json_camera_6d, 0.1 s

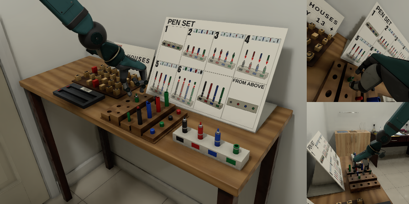R -58 -38 856, 7 87 48, 87 -29 40, 16, tips 15 25 124, 15 69 126, 6 43 74. Camera 1257, -7 -87 -48
{"arm": {"position": [-0.058, -0.038, 0.856], "rotation": [-0.487, -0.395, 0.779, 0.871, -0.288, 0.399], "gripper": 0.016, "thumb": [0.015, 0.025, 0.124], "index": [0.015, 0.069, 0.126], "middle": [0.006, 0.043, 0.074]}}

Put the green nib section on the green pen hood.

{"arm": {"position": [-0.058, -0.034, 0.858], "rotation": [-0.486, -0.394, 0.780, 0.871, -0.288, 0.397], "gripper": 0.016, "thumb": [0.015, 0.025, 0.124], "index": [0.015, 0.069, 0.126], "middle": [0.006, 0.044, 0.074]}}
